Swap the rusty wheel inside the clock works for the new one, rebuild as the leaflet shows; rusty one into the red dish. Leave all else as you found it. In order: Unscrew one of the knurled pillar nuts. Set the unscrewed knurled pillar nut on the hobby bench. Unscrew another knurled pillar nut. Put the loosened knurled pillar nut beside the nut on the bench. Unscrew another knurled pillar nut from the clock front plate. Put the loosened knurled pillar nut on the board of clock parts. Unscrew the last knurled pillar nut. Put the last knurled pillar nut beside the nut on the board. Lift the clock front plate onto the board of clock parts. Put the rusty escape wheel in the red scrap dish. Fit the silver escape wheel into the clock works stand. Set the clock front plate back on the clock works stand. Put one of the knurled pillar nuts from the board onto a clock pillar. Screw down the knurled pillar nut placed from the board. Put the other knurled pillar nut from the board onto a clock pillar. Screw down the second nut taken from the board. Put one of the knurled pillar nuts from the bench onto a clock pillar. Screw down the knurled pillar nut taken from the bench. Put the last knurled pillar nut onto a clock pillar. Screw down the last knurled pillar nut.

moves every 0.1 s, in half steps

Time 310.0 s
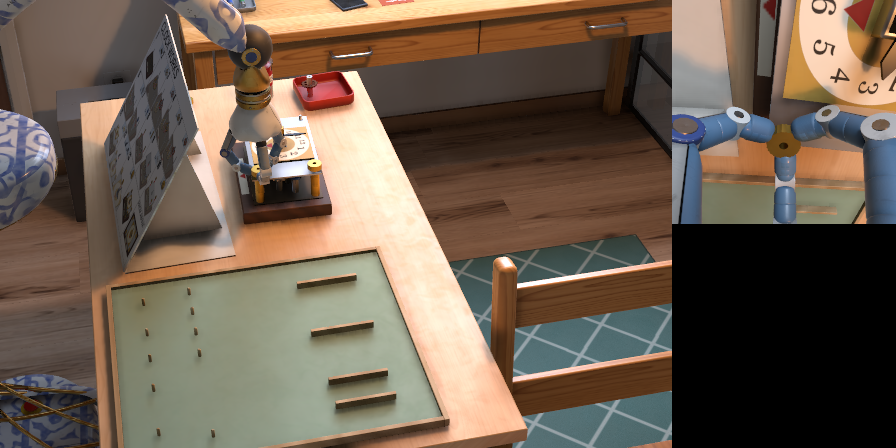C536 R461773660500600500594500467018t500483632i515506631m485510632e400657652

R500498497501620498500
R498498496500618500500
R498498496500618500500
R498498496500620500500
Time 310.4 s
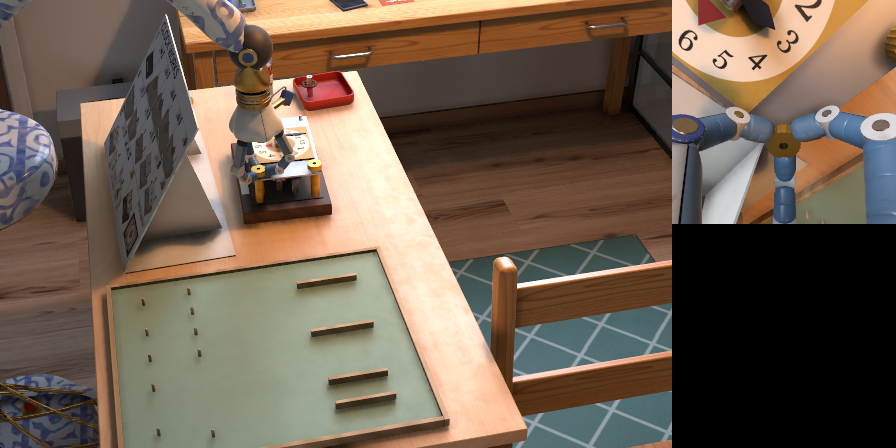C536 R461773660500600500533500406018t500483632i515506631m485510632e399658660

R497498497500620500500
R497498497500618500500
R497498497500618500500i488499494
R497500497500620500500
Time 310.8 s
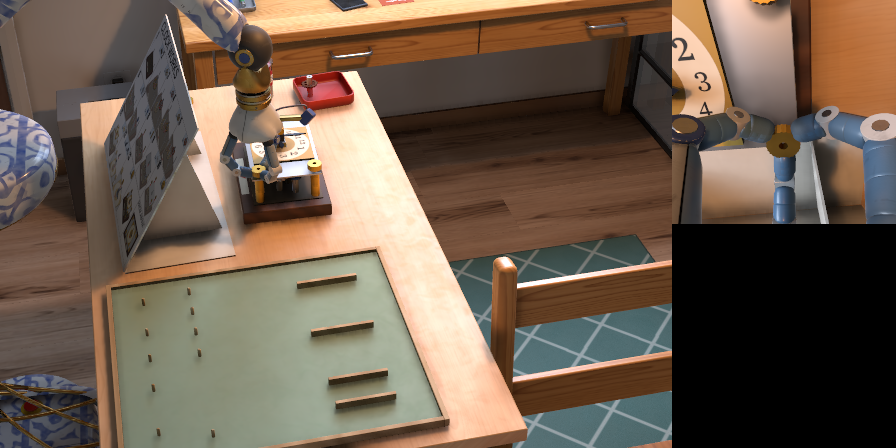C536 R461773660500600500447500415018t500483632i514507631m485510632e397660668

R497500500500620500500
R497498500500610500500
R497498500500570500500
hold
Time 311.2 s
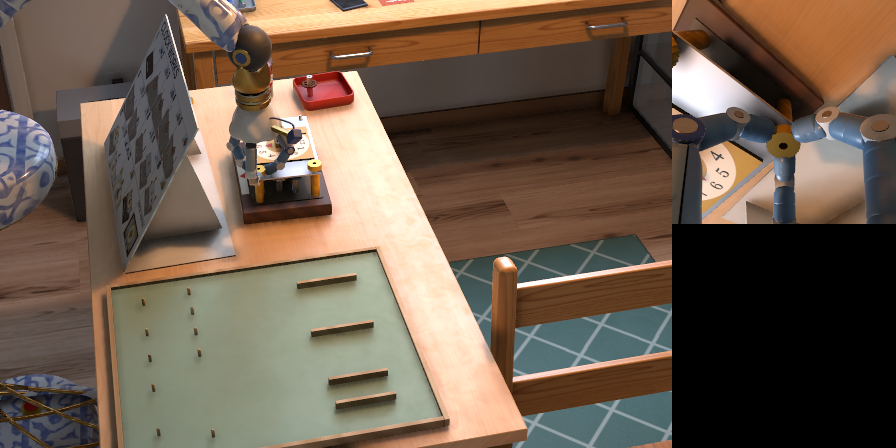C536 R461773660501600500406501465018t500483632i514507632m484510632e396663674

hold
hold
Rt500504498i494499497m505496497
R497498500500488500500t500500501i499500500m501500500
R496498502499446502500t500499500i501500500m499500500
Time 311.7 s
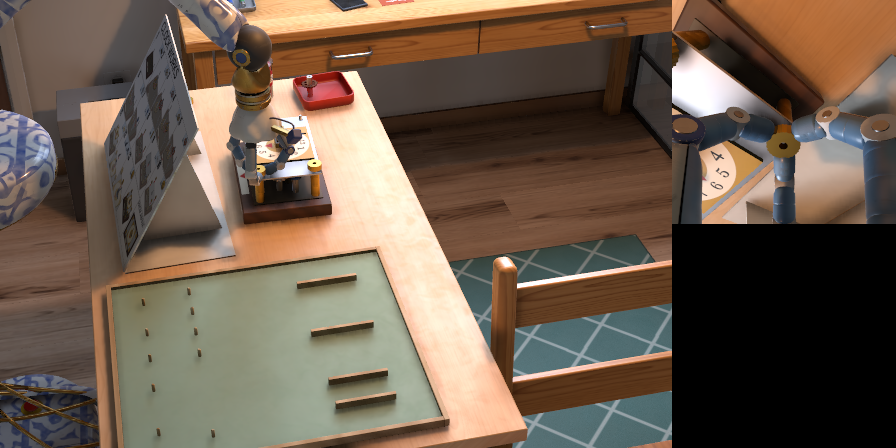C536 R461773660501600500408501462019t500483632i515507632m484510633e396663674

R497498500499404502500t500498500i501501500m499501500
R497498500500384500500t500498499i501501499m498501499
R497496500500378500500t500498499i502501499m498502499
R500496500500378500500t500495500i506503500m496502500
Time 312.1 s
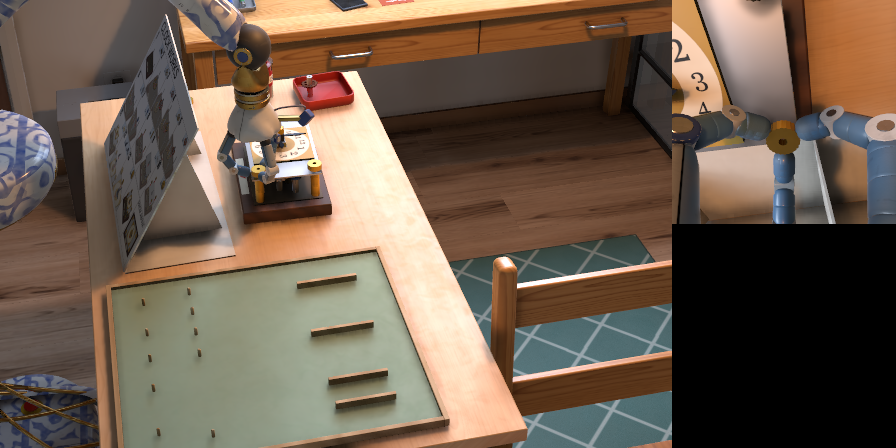C536 R460772660500600500462500407025t500479632i517509632m482511632e397659668

R502498501500380500500t500495500i506503500
R500498500500382500500t500497500i504503500
R500498497500382500500t500499500i501501500
R501500498500380500500
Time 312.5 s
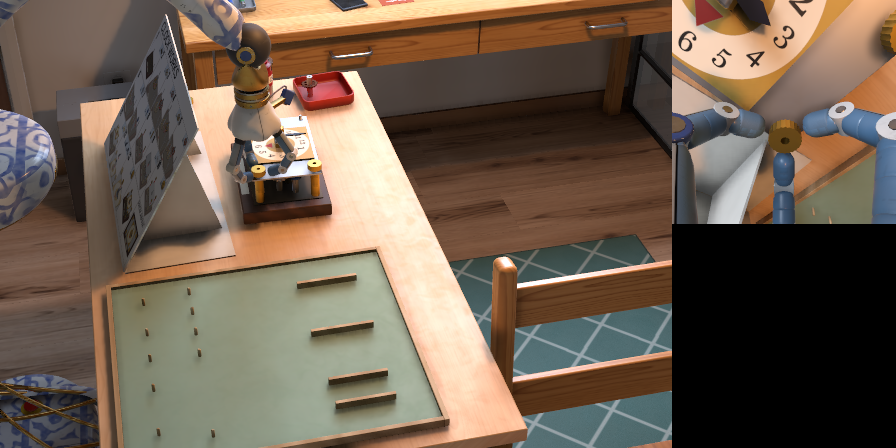C536 R461772660501600500549499413034t500475632i522512632m479512632e398657660

R500500500500382500500e508496454
R500498500500380500500
R501498498500382500500
R500500500499382502500
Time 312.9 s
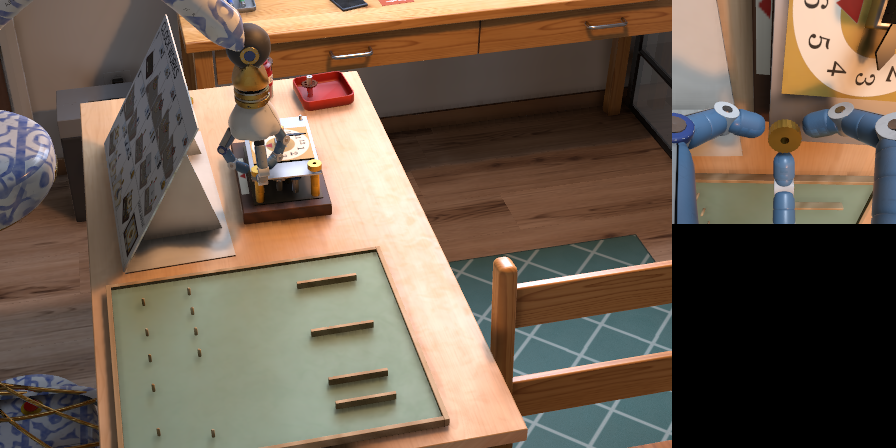C536 R461772660501600500599499484033t500475632i522512632m479512632e399656650

R499500502499380502500
R500500500500382500500
R500500500500382500500
R500500500500382500500
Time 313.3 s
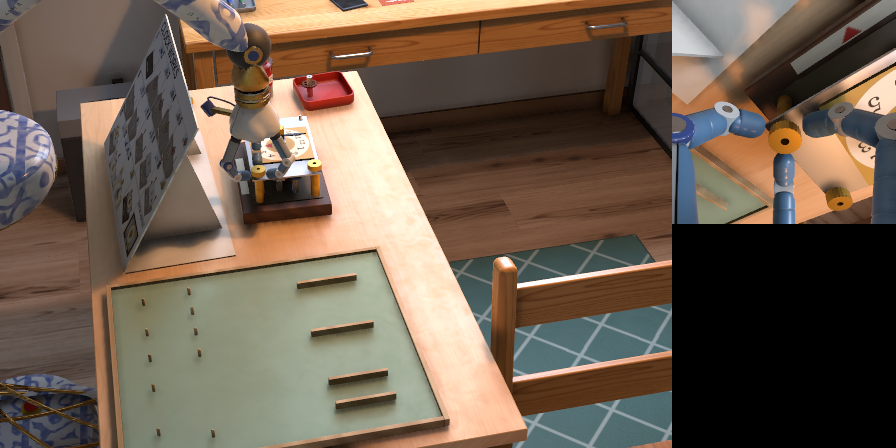C536 R461772660501600500581499558033t500475632i522512632m479512632e401657643

R500500500499380502500
R498500499499380502500
R498500499500380500500
R500498500500382500500
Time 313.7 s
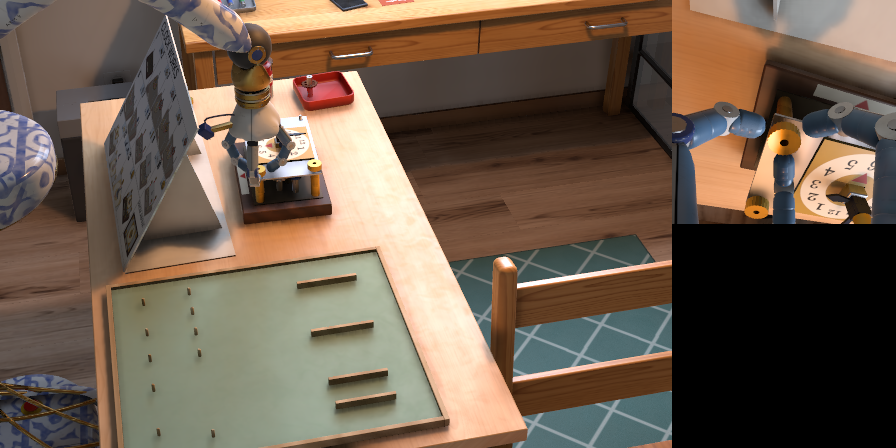C536 R461772660501600500494500600033t500475632i522512632m479512632e402659635

R500498500500382500500
R500502500500382500500
R500502500500382500500
R500502500500380500500
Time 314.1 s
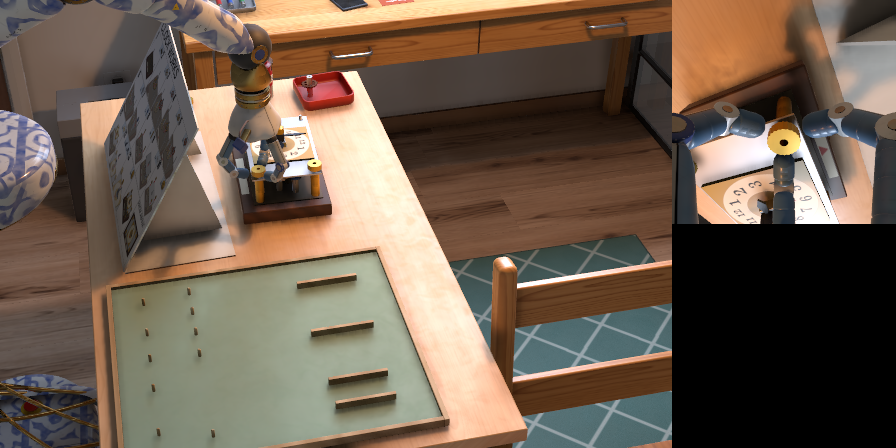C536 R461772660500600500418500558033t500475632i522512632m479512632e403662627

R500504500500390500500
R500504500500432500500
R500500500500476500500
hold
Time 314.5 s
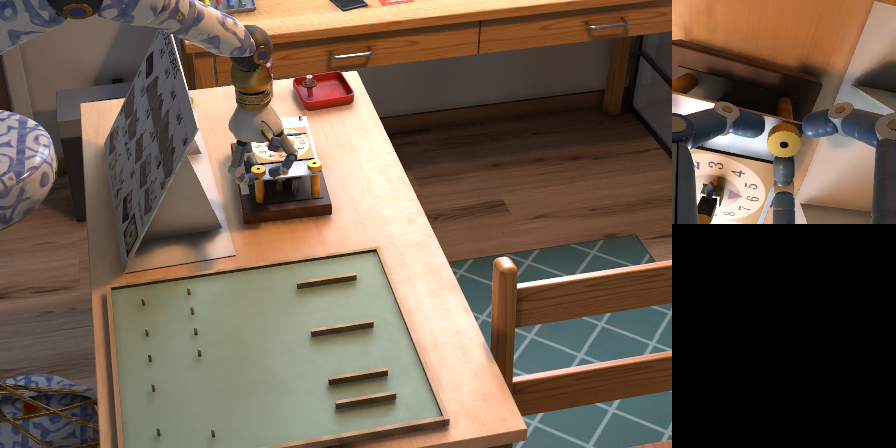C536 R461773660500600500400500508033t500475632i522512632m479512632e404665623

hold
Rt500503500i498499500m502499500
Rt500505500i496498500m504498500
Rt500505500
Rt500504500i496498500m504498500
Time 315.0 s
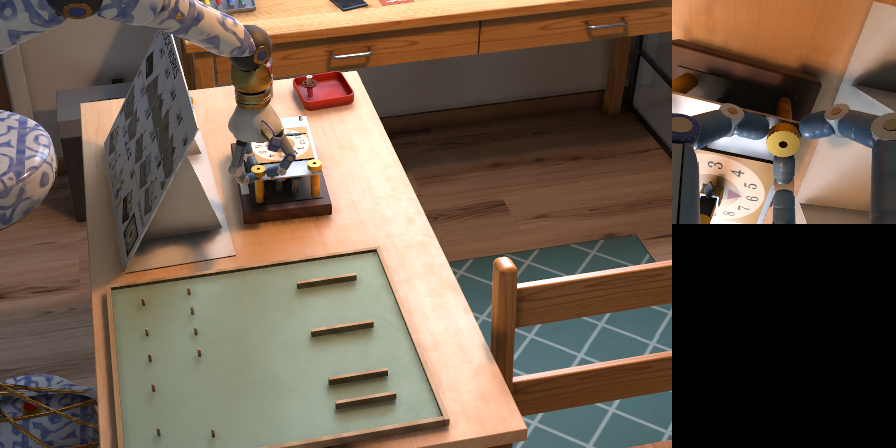C536 R461773660500600500400500508026t500479632i519510632m482511632e404665623

Rt500503500i496498500m504497500
Rt500498500i496498500m504497500
R500500500500508500500i496498500m499500500
R500500500500550500500t500500499i499500500m501499499
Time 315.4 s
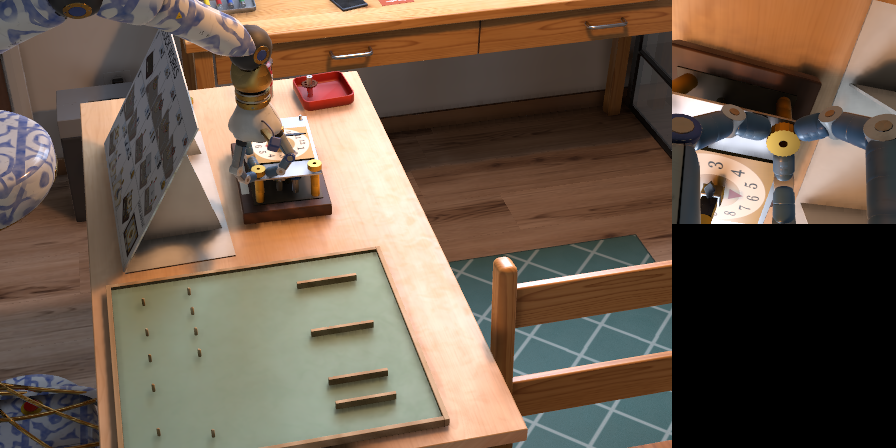C536 R461773660500600500401500510022t500479632i515509633m484509633e404665623

R500500500500594500500t500505498i496498497m506497496
R499500502500616500500t500508496i492496494m511494493
R500500500500620500500t500508496i489495492m513492492
R500498500500618500500
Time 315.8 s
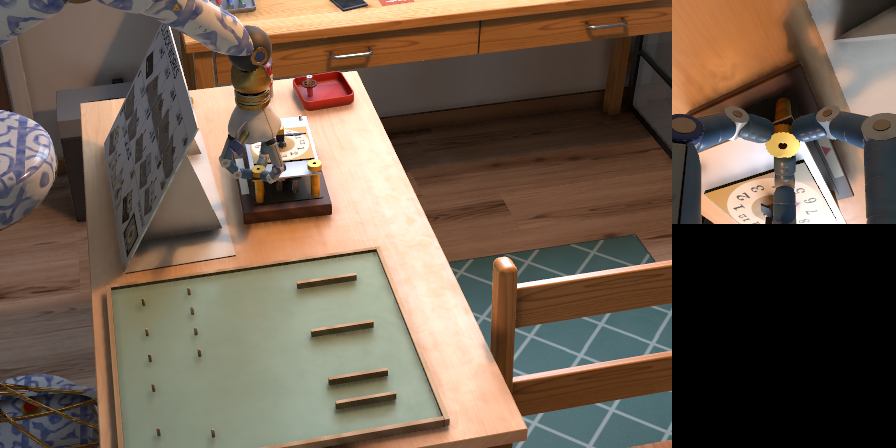C536 R461773660500600500438500578019t500483631i515507631m485510632e403661630

R500498500500618500500
R501498498500620500500
R501498498500618500500
R501498498500618500500i489497494m511492492
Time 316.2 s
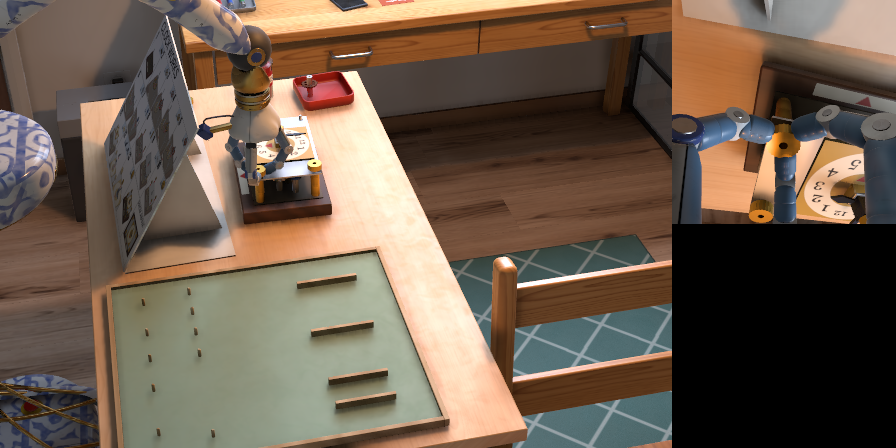C536 R461773660501600500522500598018t500483631i515506631m485510632e402659638

R501498498500618500500
R501498498500620500500
R501498498500616500500e495496527
R500498497500594500500
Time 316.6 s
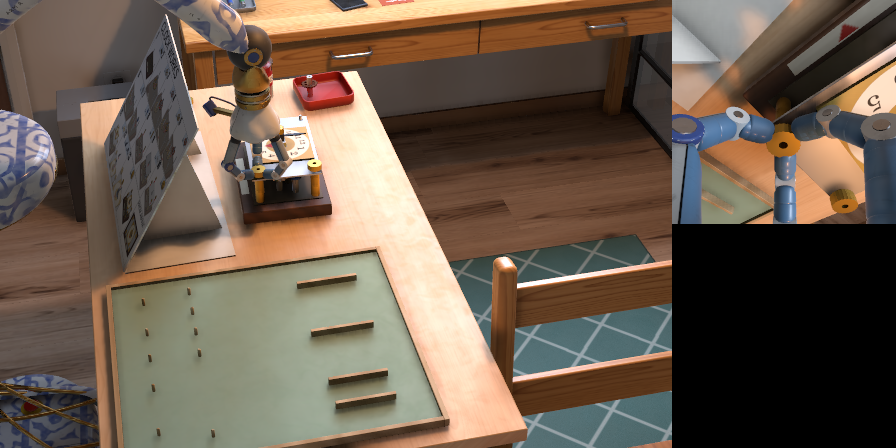C536 R461773660501600500584500554018t500483631i515507632m486510632e401657645

R500498497502572501500
R500498497500562500500
R500498497500560500500
R500498497500558500500
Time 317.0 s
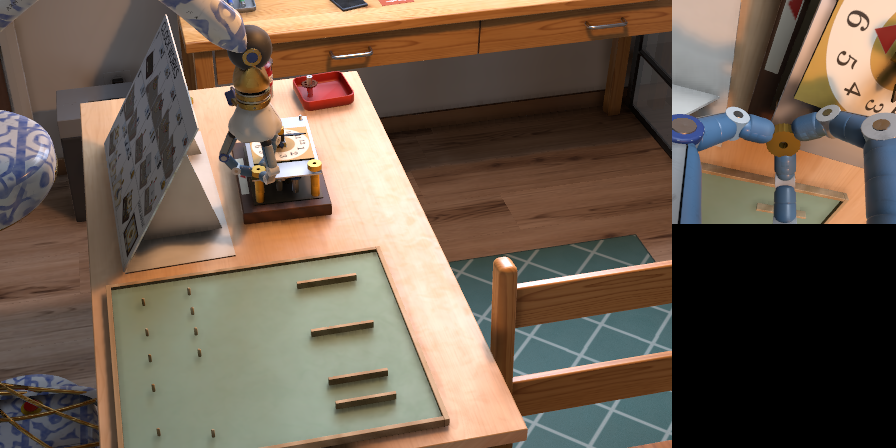C536 R461773660500600500600500496018t500483631i515506632m486509632e400657650

R498498499500558500500
R498498499500560500500
R498498499500560500500i488498493m510492492
R500498497500558500500
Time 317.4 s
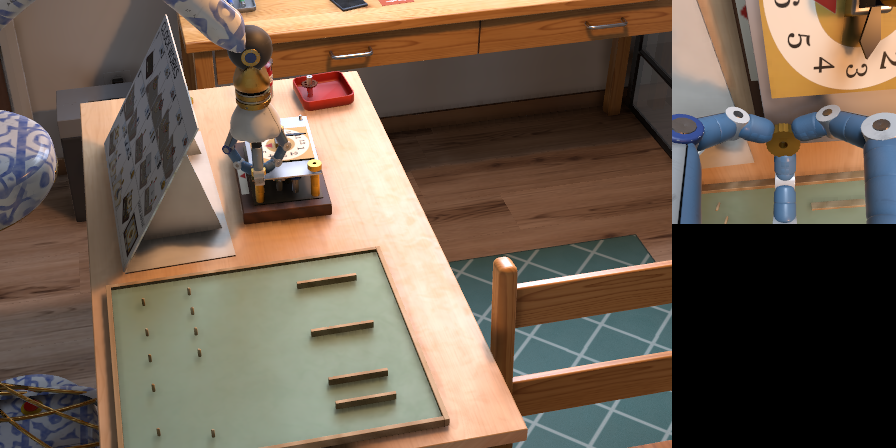C536 R461773660500600500588500453018t500483631i515507632m485509632e399657654

R500498497500558500500
R498498499500558500500
R498498499500560500500
R498498499500560500500
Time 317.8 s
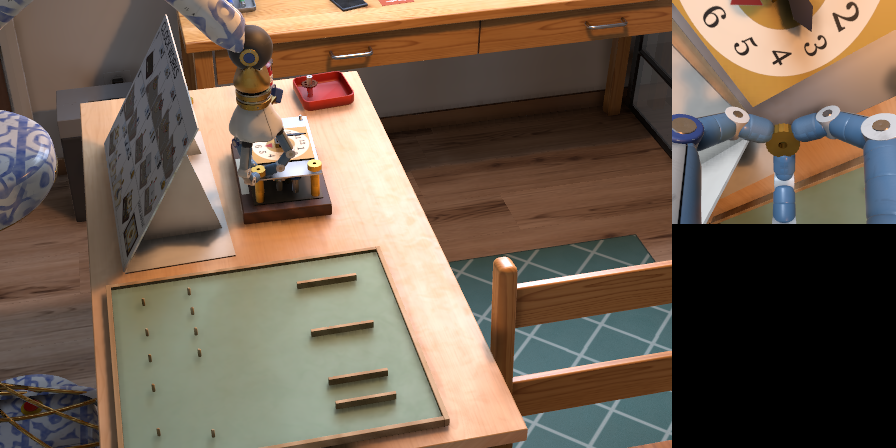C536 R461773660500600500559500419018t500483631i515507632m485509632e399658658

R498498499500560500500
R498498499500560500500
R498498499500558500500
R498498499501558498500i490499495m509494494
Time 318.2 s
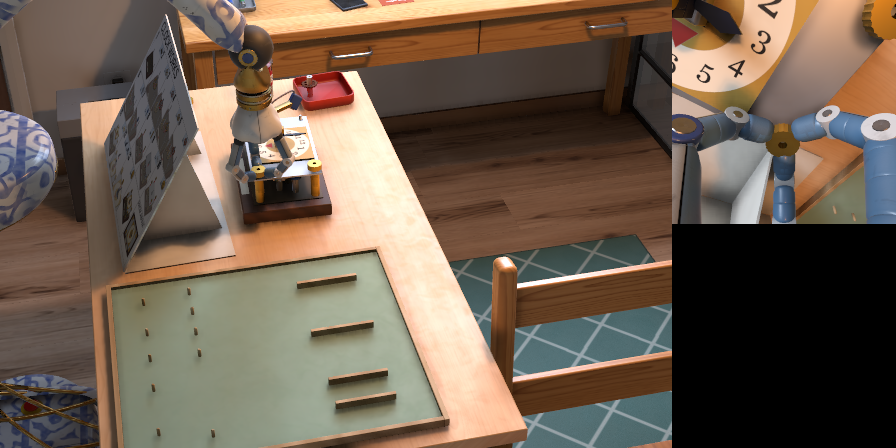C536 R461773660500600500518500402018t500483631i515507632m485509632e398659662

R498498499500560500500i489498494m510493493
R498498499500560500500t500505497i490499495m509494493
R497500500500560500500t500506497i489499494m510493493
R497500500500560500500t500504498i491500496m507494495
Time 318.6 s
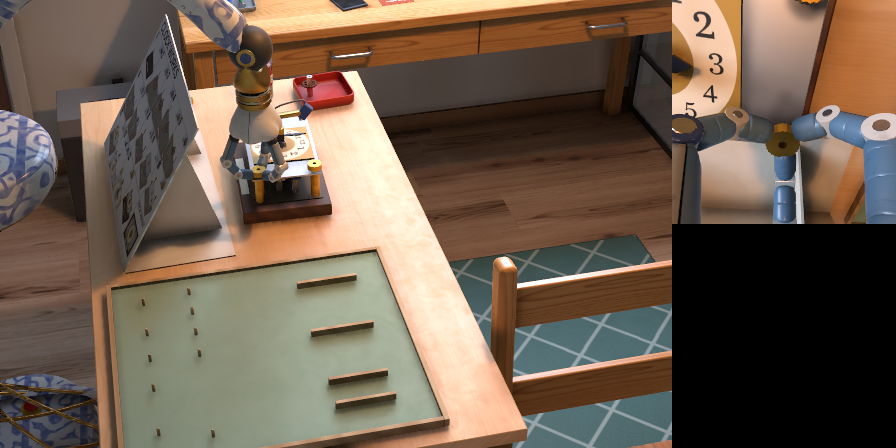C536 R461773660500600500473500404018t500483631i515507632m486510632e398660666

R497500500500558500500
R497500500500558500500t500505497i489499494m508492493
R500500500500556500500t500504497i490500495m507493494
R500500500500544500500t500505497i489500494m508492494
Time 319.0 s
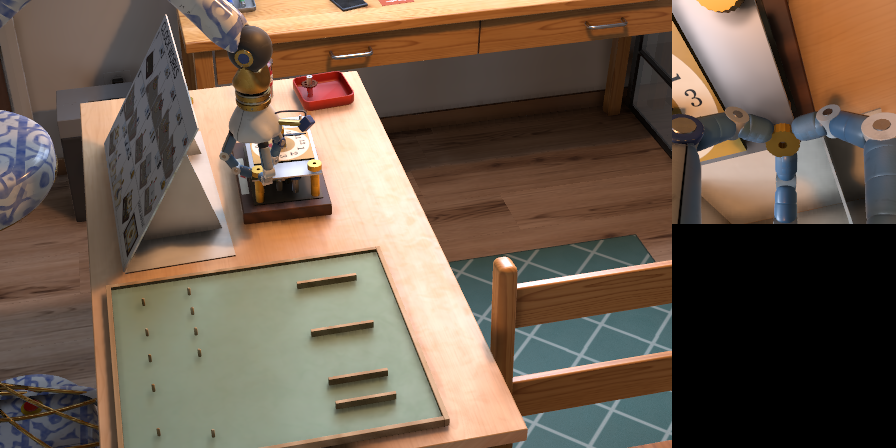C536 R461773660500600500435500424019t500482631i516506632m486510632e397661669

R500500500500496500500t500506497i488500494m509491493
Ri488499494m508490493
Ri489497494
hold
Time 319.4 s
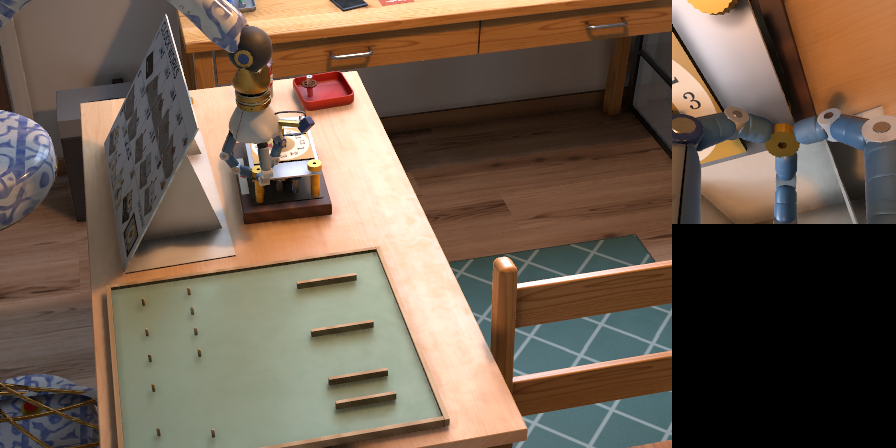C536 R461773660500600500436500423018t500482631i514509631m486510632e397661669

hold
Rt500505497i492497495m507493494
Rt500502499i496499498m503497498
Rt500499500i500500501m500500501
Ri501501500m499500500
Rt500498500i501501500m499500500
Rt500498500i502501499m498500499
Rt500495500i504502499m495502499
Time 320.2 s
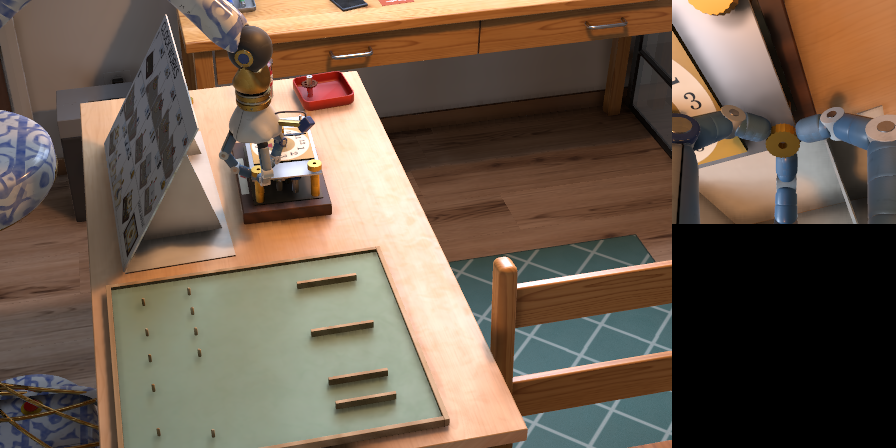C536 R461773660500600500436500423024t500479631i516510632m484512632e397661669

Ri506503500m493502500
Rt500497501
Ri503501501m497500501
R500498500t500499501
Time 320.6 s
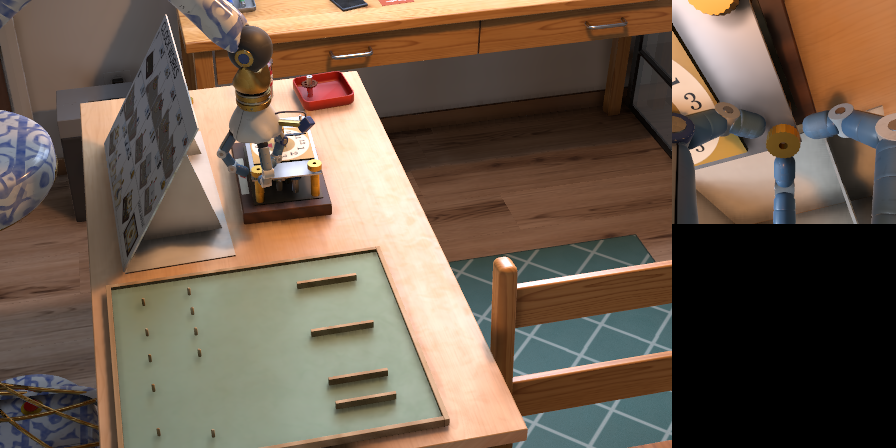C536 R461773660500600500436500423034t500476632i521513632m478513632e397661669

R498480499
R499456502500498500500
R504438519500470500500
R512432544500436500500
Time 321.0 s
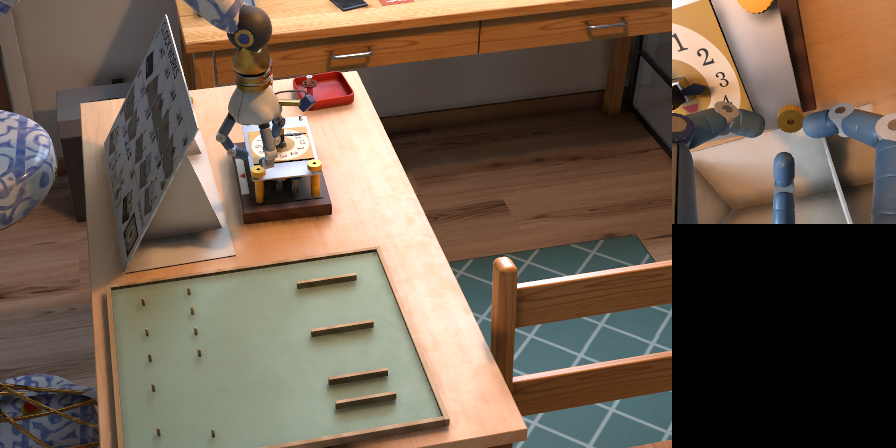C536 R461765662500600500443501418034t500475633i521512632m478513633e394657669

R519448574500418500500
R521470596499414502500
R519488605499412502500
R515498607500410500500
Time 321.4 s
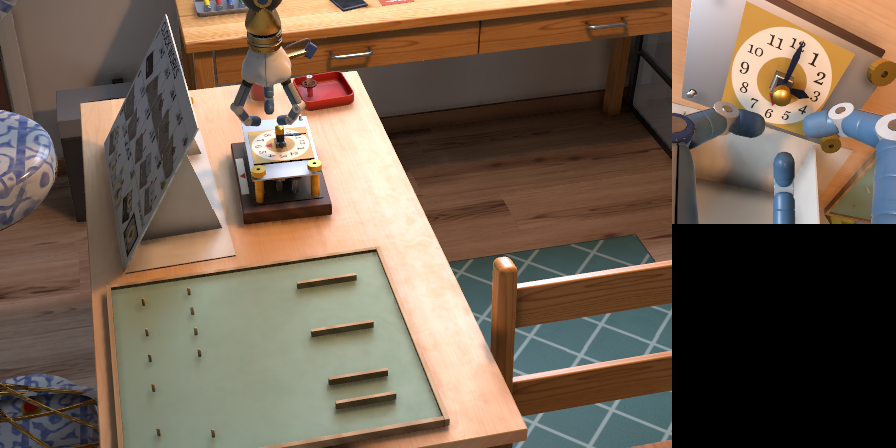C536 R465757684500600499513499401034t500475633i521512632m478513633e393658672

R507504606503410500500
R500510605503410500500
R491516603500410500500
R484518602500412500500
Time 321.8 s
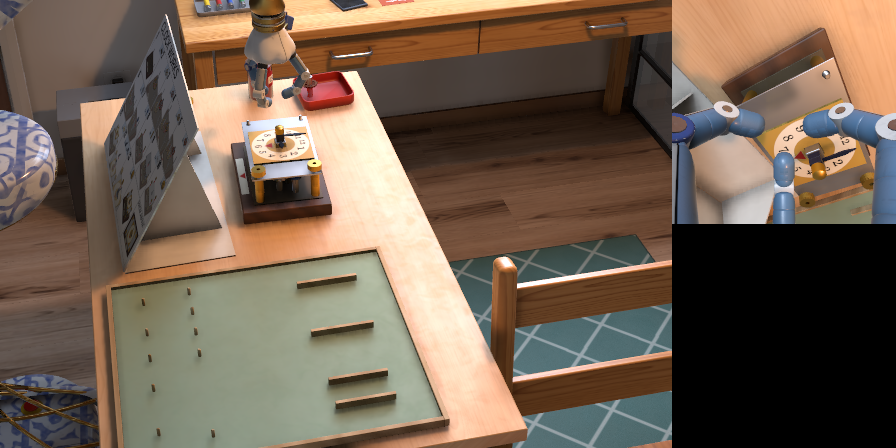C536 R465760706499600499572500431034t500475633i521512632m478513633e396665677

R476520600503412500500
R468524596503410500500
R458526593501410498500
R448526589501410498500
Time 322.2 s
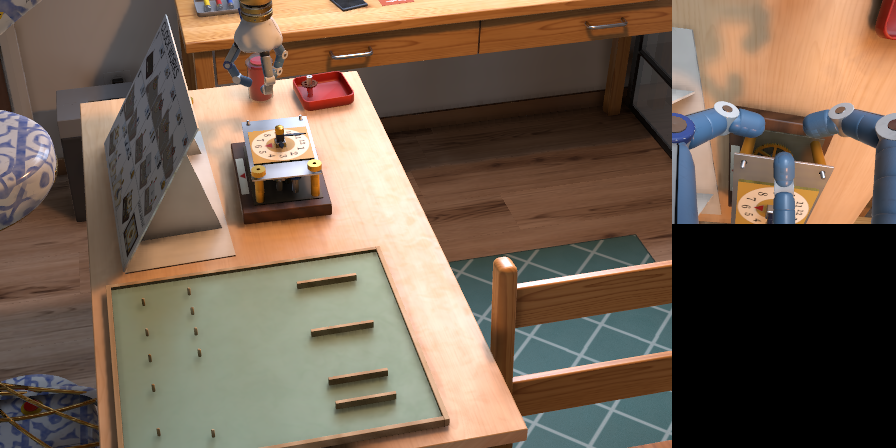C536 R457765727500600499600500492034t500475633i521512632m478513633e395671684

R438526579500412500500
R431528572502412501500
R423532569502410501500
R420532566500410500500
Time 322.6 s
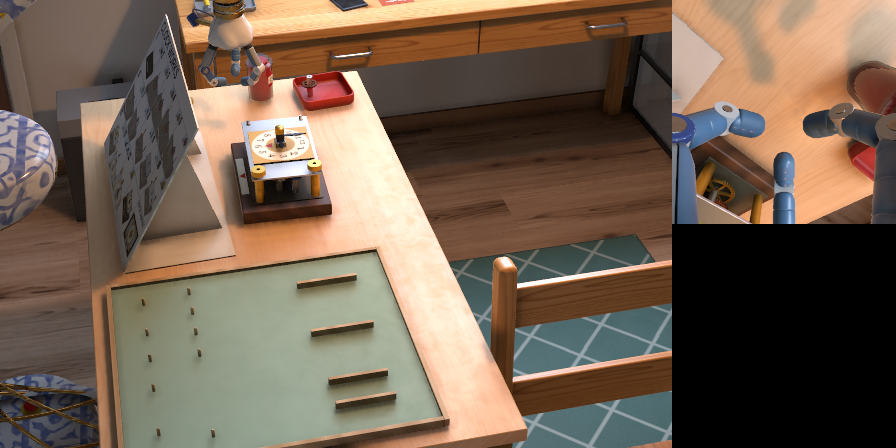C536 R442772743500600499583500556034t500475633i521512632m478513633e391672690

R418532559500412500500
R417532555502410501500
R413534550502410501500
R418538544500412500500
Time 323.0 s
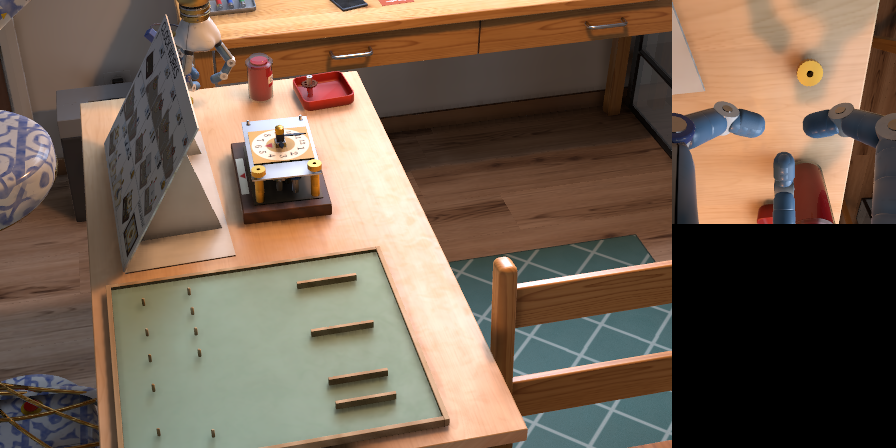C536 R423779754500600500530500595034t500475633i521512632m478513633e387673695

R439538529500424500500
R463536516502438501500
R482524506502464501500
R494508500500488500500
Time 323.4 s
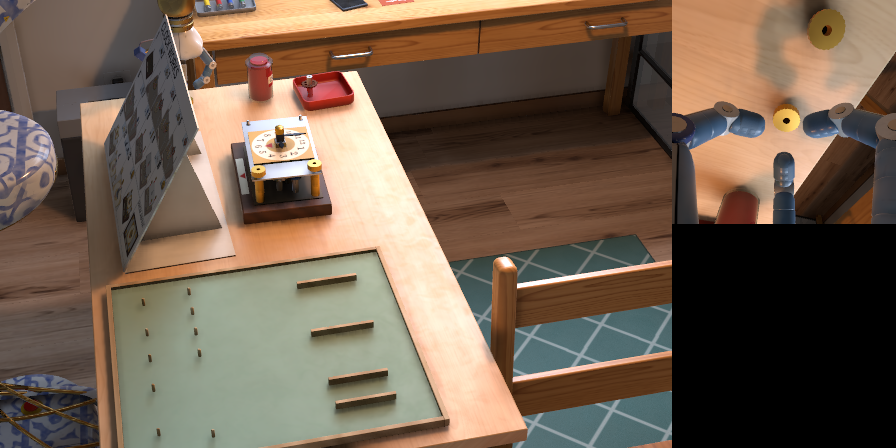C536 R416786757500600500492500600034t500475633i521512632m478513633e387676698

R497500500500498500500
hold
hold
R500510500
R499524502
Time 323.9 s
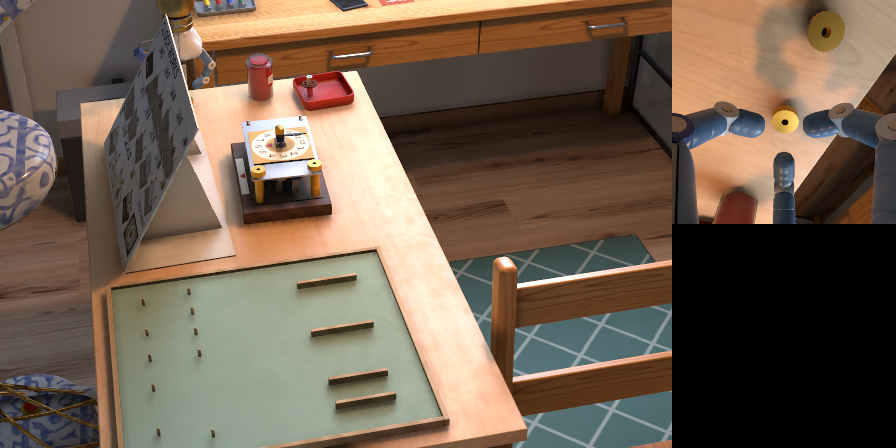C536 R416786758500600500492500600034t500475633i521512632m478513633e387677698

R499530502
R500528500
R500522500
R500516500
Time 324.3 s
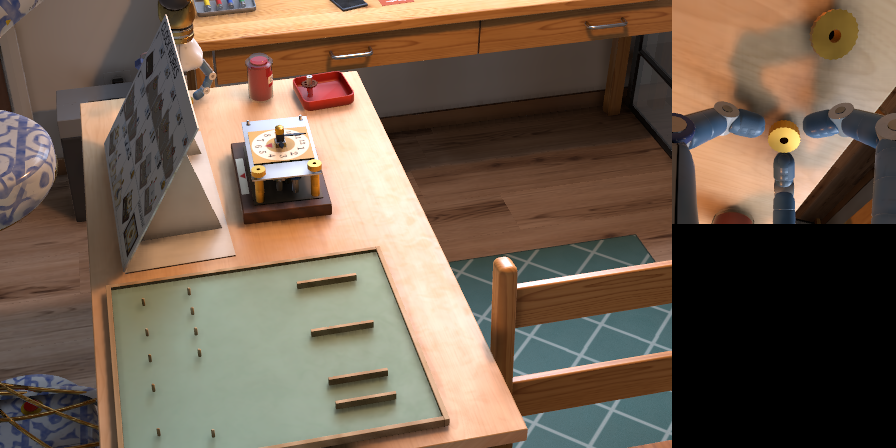C536 R416792758500600500492500600034t500475633i521512632m478513633e387681699

R500510500
hold
hold
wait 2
Rt500502500i499499500m502499500
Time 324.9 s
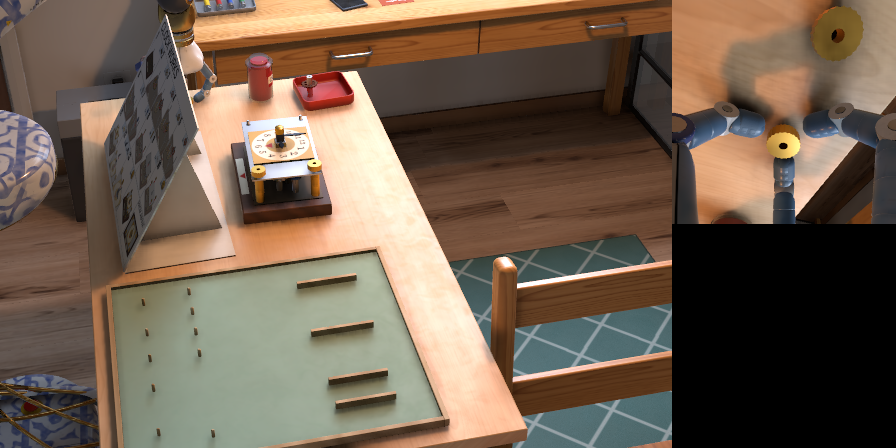C536 R416794758500600500492500600034t500475633i521512632m478513633e387682700

Rt500505500i496498500m504497500
Rt500505500m504497500
Rt500504500i496498500m504497500
Rt500503500i496498500m505498500
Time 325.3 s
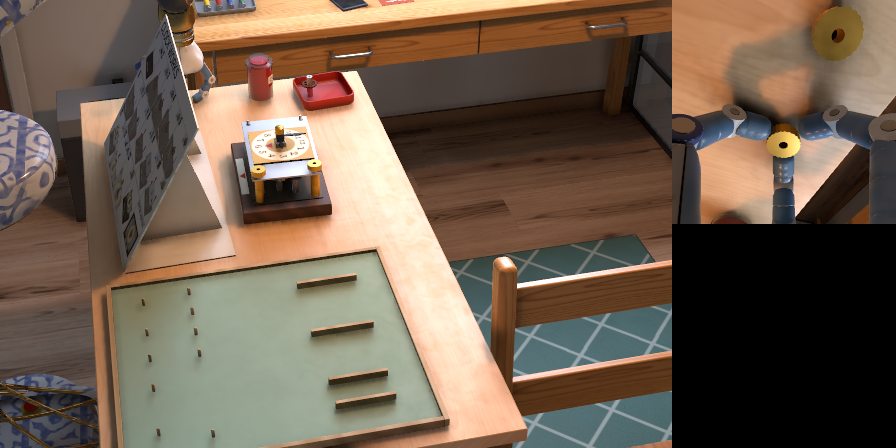C536 R416794758500600500492500600024t500480633i517510632m482510633e387682700

Rt500503500i496498500m505498500
Rt500499500i496497500m500500499
Rt500500499i499499499m502499498
Rt500502498i496497497m505497496
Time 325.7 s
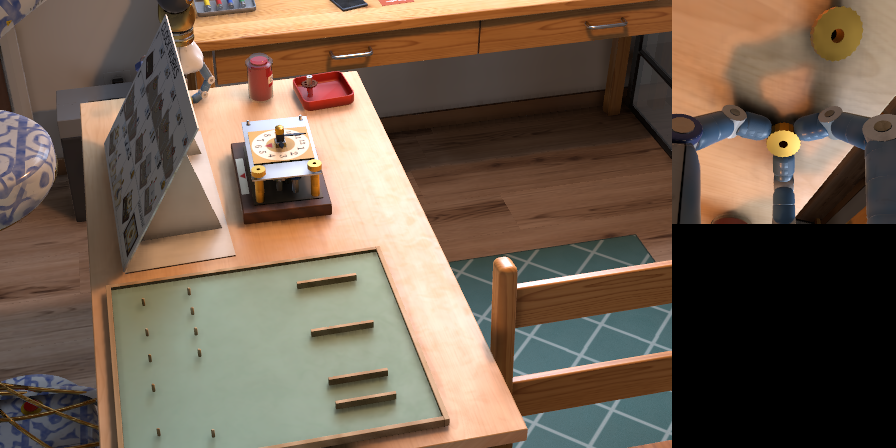C536 R416794758500600500492500600022t500480633i516509633m484509633e387682700

Rt500505497i495497496m508496496
R500498500
R499486502500498500500i494498497
R499468502500496500500
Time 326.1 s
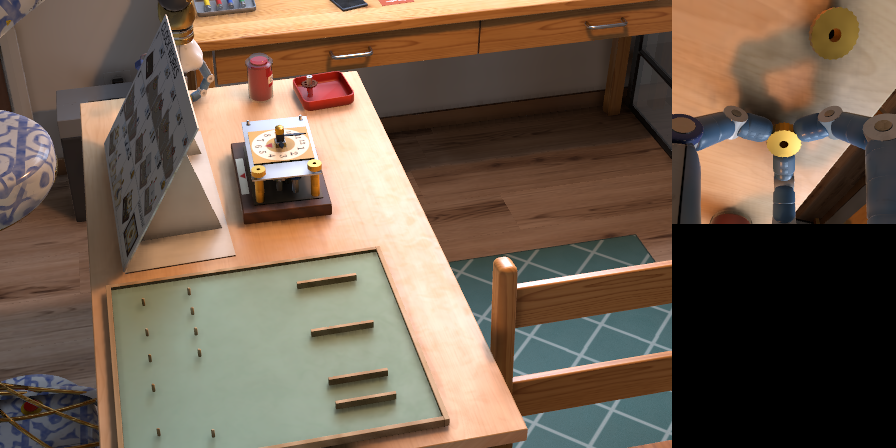C536 R416792758500600500491500600020t500481632i515508632m485509632e387681700

R511444499500480500500
R527424496500462500500
R549420492500452500500t500504498i494497496m506496496
R568428487500450500500t500505498i493496496m507495496
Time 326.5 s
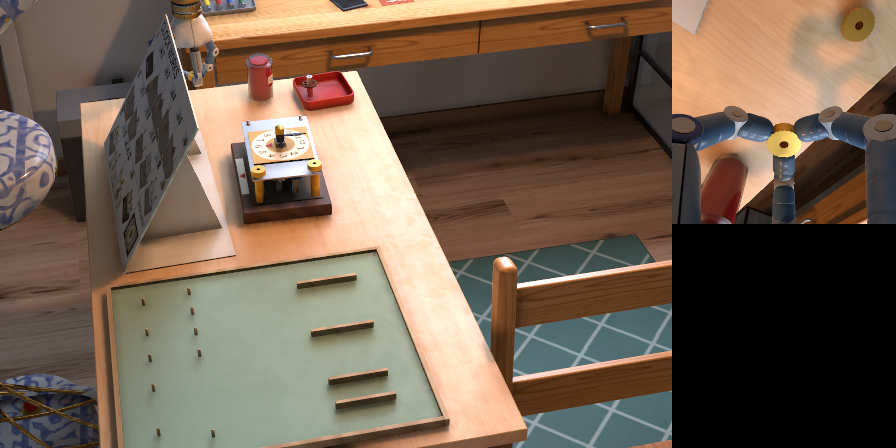C536 R423776757501600500463500593020t500482632i515508632m485508632e389675695

R582440480500452500500t500505497i492496495m508495495
R589452473500452500500t500506497i491496495
R590460461500450500500
R590468453500450500500
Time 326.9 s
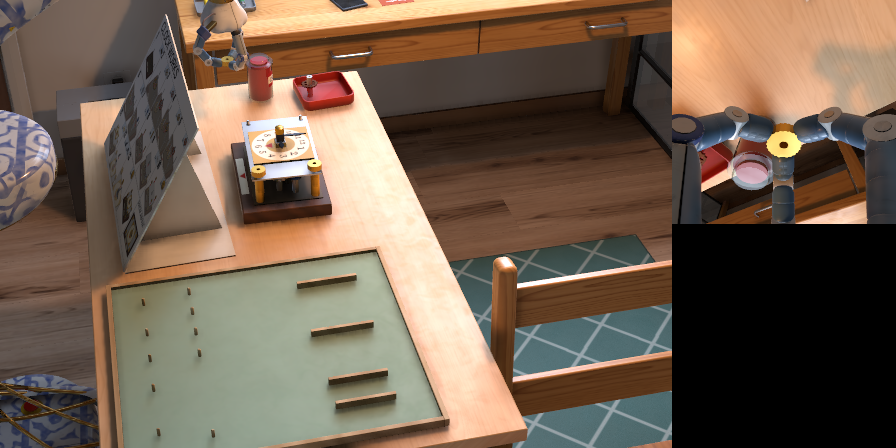C536 R442766750500600501432500573019t500482632i515509632m485508632e396678688

R588474443500450500500
R583480436500452500500
R579482431500450500500
R575486424498450499500
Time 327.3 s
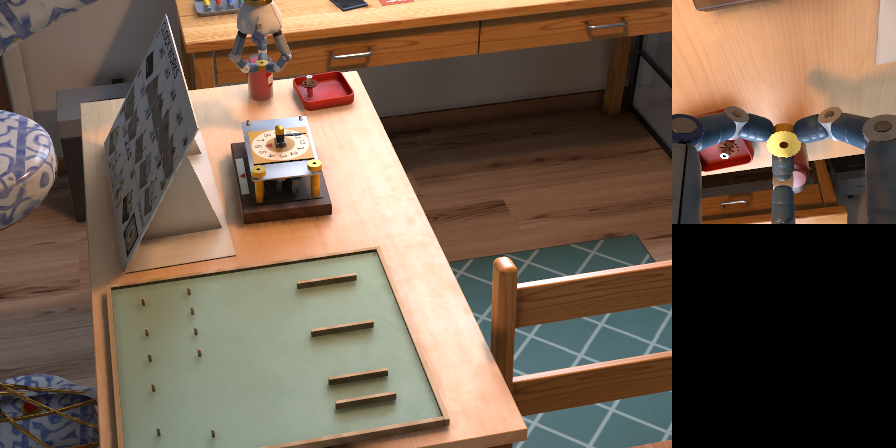C536 R460762736499600501410499543019t500482632i515509632m485508632e403683681

R570494418498450499500
R564500412500450500500
R556504409501452498500
R546508408500452497500
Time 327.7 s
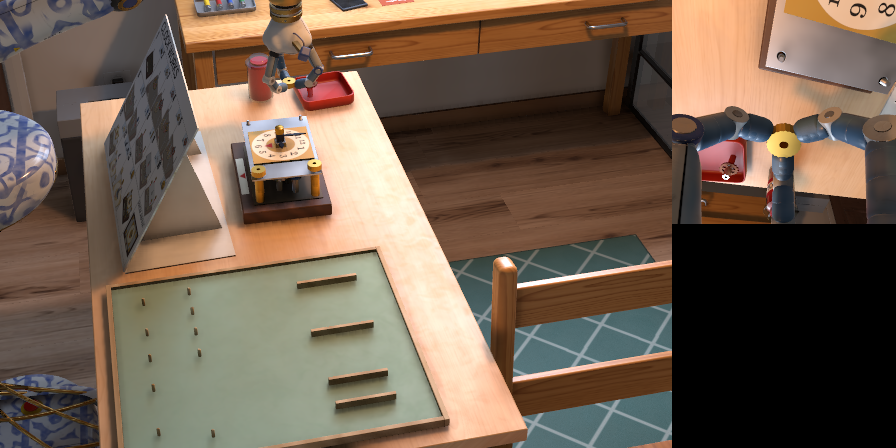C536 R474762717500600501400500508019t500482632i515509632m485508632e409685670

R531514426498450499500
R516522450500452500500
R506518474500468500500
Rt500505497i492495495m509496495
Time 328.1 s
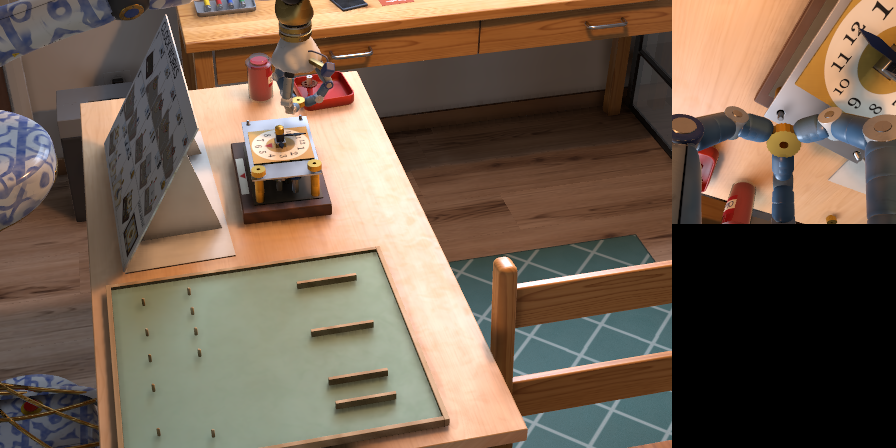C536 R477766708500600501402500480019t500482632i515509632m485508632e412685662

R500500500498498499500t500503499i495496497m507498497
Rm506498497
hold
R500502500t500504498
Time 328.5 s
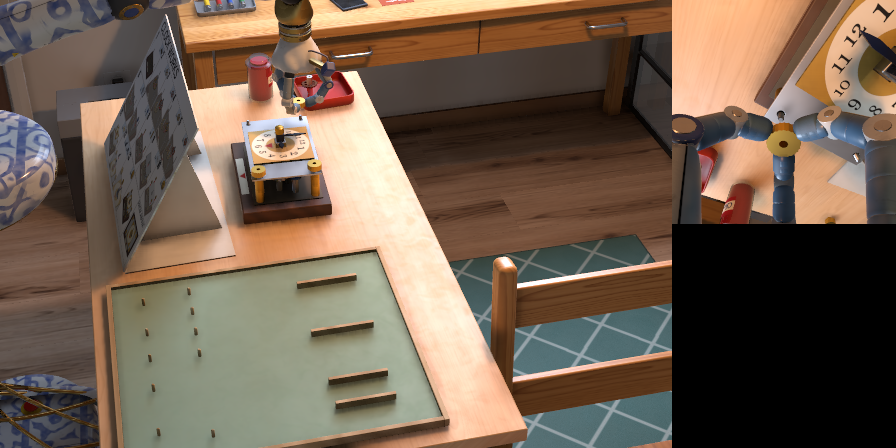C536 R477766708500600500402500479020t500481633i515508632m485509632e411685663

R502506501
R502508501
R502508501
R502506501
